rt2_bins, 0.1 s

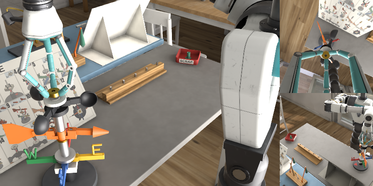R 434 214 1059, 0 0 -100, -25 -97 0, 23, tips 0 -20 198, 15 8 198, -15 9 198. Base. Camera -71 625 1462, 45 -70 -55, -84 -54 0

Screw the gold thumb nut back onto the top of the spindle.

0 128 128 128 129 128 82 243 128 128 128 128 128 128 128 128 128 128 128 128
